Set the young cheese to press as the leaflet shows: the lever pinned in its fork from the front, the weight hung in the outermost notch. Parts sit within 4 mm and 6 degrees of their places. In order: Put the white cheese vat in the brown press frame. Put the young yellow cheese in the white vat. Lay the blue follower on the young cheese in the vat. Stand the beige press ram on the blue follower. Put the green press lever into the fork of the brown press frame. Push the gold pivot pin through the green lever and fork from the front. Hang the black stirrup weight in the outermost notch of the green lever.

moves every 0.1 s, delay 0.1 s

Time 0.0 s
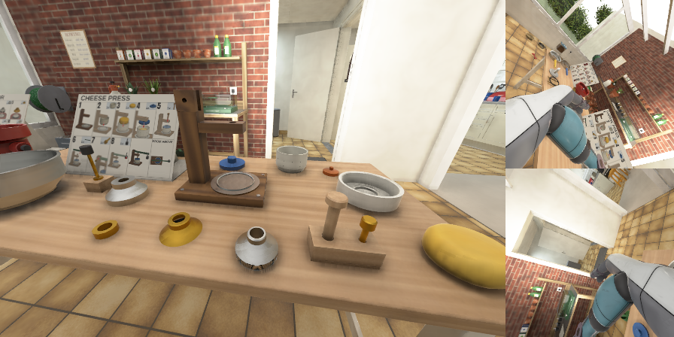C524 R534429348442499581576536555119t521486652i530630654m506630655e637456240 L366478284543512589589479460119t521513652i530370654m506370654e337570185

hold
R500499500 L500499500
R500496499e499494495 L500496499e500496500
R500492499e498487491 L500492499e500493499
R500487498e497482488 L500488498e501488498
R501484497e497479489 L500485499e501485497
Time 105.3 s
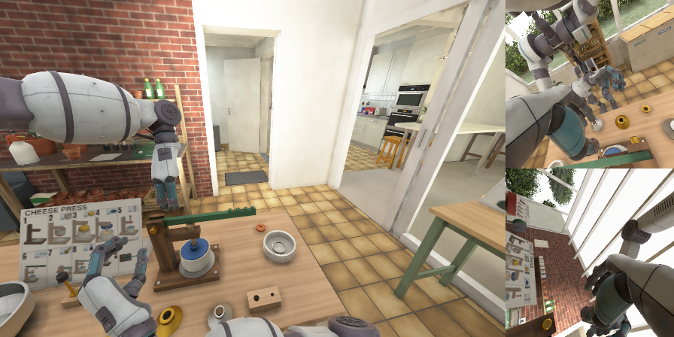C524 R425587323480497598432429484034t521531653i533585654m509585654e561641298 L434572357496600508456491589034t522469653i534414654m509414654e375500282

R502490490 L460474474494490497500
L460477477492490497500
L467481482493491497500
R500500500 L477486487494493498500e488501485
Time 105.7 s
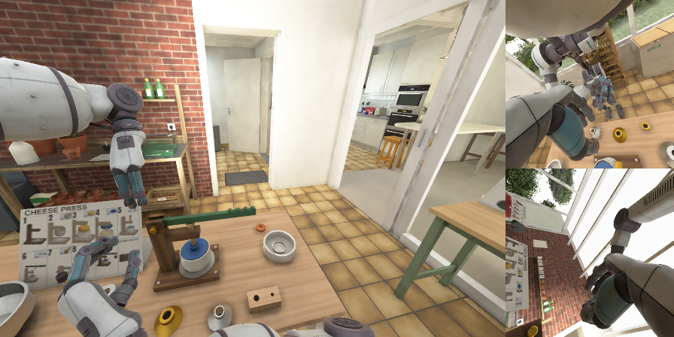C524 R426583320481497598432429484034t521531653i533585654m509585654e561641297 L419562347499600501443499582034t522469653i534414654m509414654e363503270

L488492492
L496497497498499500500
L500500500
hold
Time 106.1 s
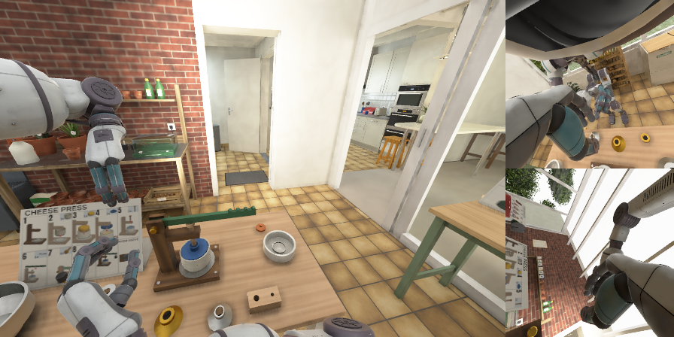C524 R426583320481497598432429484034t521531653i533585654m509585654e560642297 L414559344501600497440503580034t522469653i534414654m509414654e361503268

hold
hold
B500501500
B500502500
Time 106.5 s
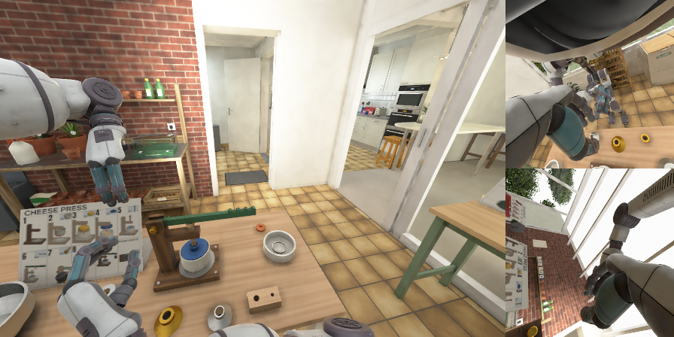C524 R426583320481497598432429484034t521531653i533585654m509585654e560641297 L414559344500600497440503580034t522469653i534414654m509414654e361503268

B500504500
B500506500
B500507500
B500508500
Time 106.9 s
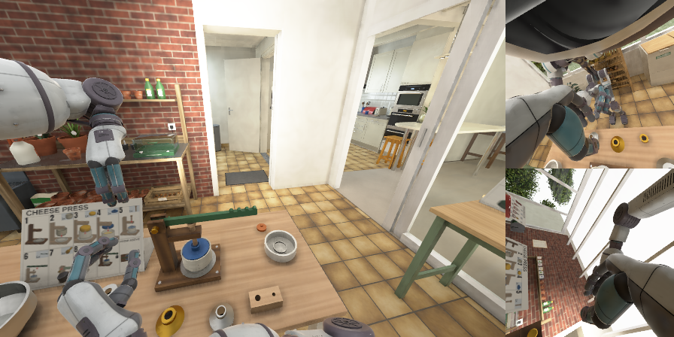C524 R426583320481497598432429484034t521531653i533585654m509585654e560641297 L414559344500600497440503580034t522469653i534414654m509414654e362503268

B500509500
B500511500
B500512500
B500514500
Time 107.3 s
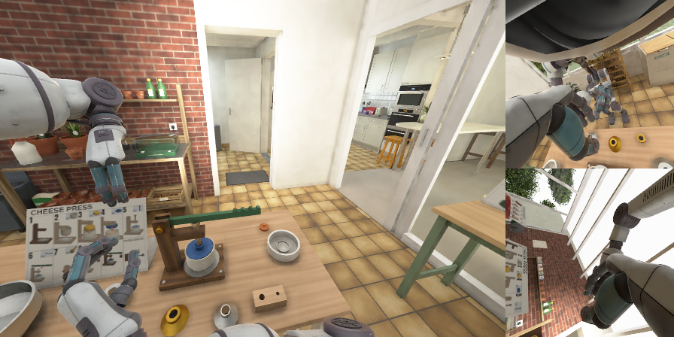C524 R426583320481497598432429484034t521531653i533585654m509585654e560641297 L414559344500600497440503580034t522469653i534414654m509414654e361503268

B499515499
B499517499
B500518500
B500519500
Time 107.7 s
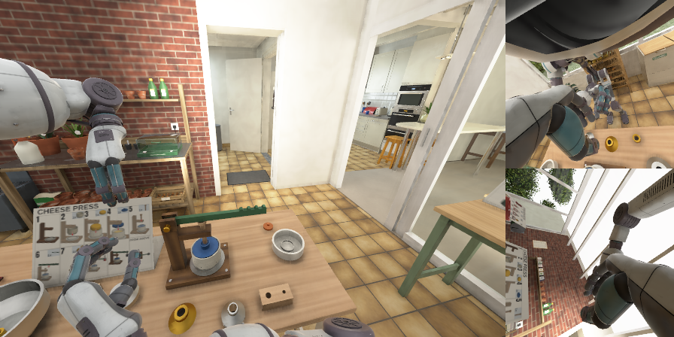C524 R426583320481497598432429484034t521531653i533585654m509585654e560642297 L414559344500600497440503580034t522469653i534414654m509414654e361503268

B500520500
B500521499
R500500500 B500523500
B500524500
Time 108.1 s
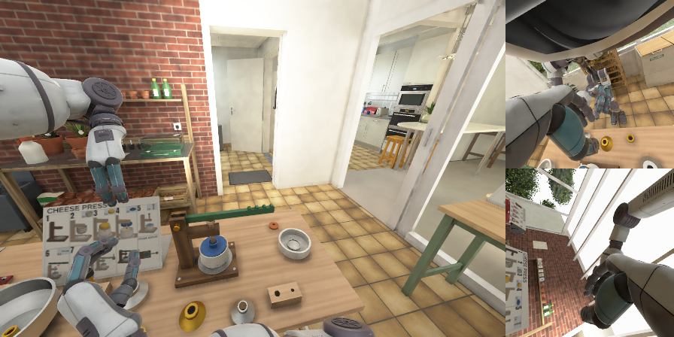C524 R426583320481497598432429484034t521531653i533585654m509585654e560641297 L414559344500600497440503580034t522469653i534414654m509414654e361503268

B499525500
B499526499
B500528499
B500529500
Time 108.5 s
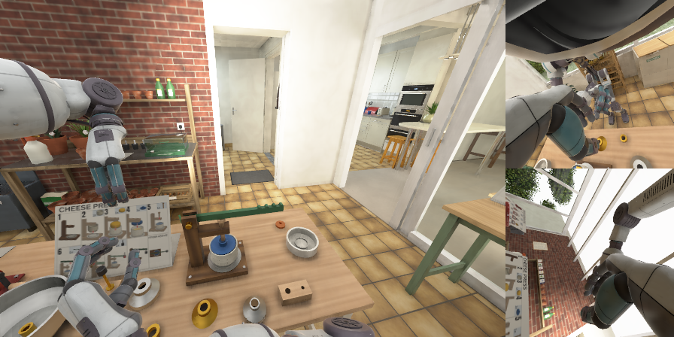C524 R426583320481497598432429484034t521531653i533585654m509585654e560642297 L414559344500600497440503580034t522469653i534414654m509414654e361503268

B500530500
B500531500
B500532499
B499532499
